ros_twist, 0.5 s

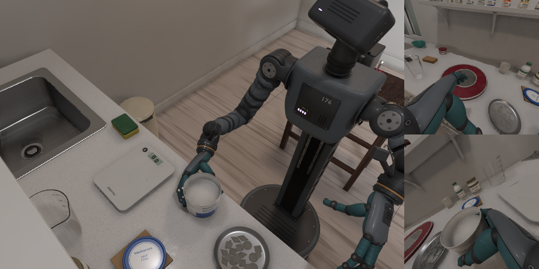R 499 -95 42, 37 85 -38, 92 -40 0, 96, tips 14 -5 124, 21 109 121, 4 107 125, -13 104 122, -28 103 103. L 438 232 198, 43 -51 -74, -76 -65 1, 96, tips 15 30 112, 21 -123 113, 4 -124 114, -13 -124 111, -29 -119 91. Camera 825 220 822, -48 -47 -74, -70 71 0

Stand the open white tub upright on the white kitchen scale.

right_twist: {linear: {x: -0.002, y: 0.000, z: 0.053}, angular: {x: 0.00, y: 0.00, z: 0.00}}
right_gripper: {position: 0.083}
right_thumb: {thumb_x: 0.000, thumb_y: 0.000, thumb_z: 0.000}
right_index: {index_x: 0.000, index_y: 0.000, index_z: 0.000}
right_middle: {middle_x: 0.000, middle_y: 0.000, middle_z: 0.000}
right_ring: {ring_x: 0.000, ring_y: 0.000, ring_z: 0.000}
right_little: {little_x: 0.000, little_y: 0.000, little_z: 0.000}
left_twist: {linear: {x: -0.001, y: -0.001, z: 0.001}, angular: {x: 0.00, y: 0.00, z: 0.00}}
left_gripper: {position: 0.096}
left_thumb: {thumb_x: 0.000, thumb_y: 0.000, thumb_z: 0.000}
left_index: {index_x: 0.000, index_y: 0.000, index_z: 0.000}
left_middle: {middle_x: 0.000, middle_y: 0.000, middle_z: 0.000}
left_ring: {ring_x: 0.000, ring_y: 0.000, ring_z: 0.000}
left_little: {little_x: 0.000, little_y: 0.000, little_z: 0.000}
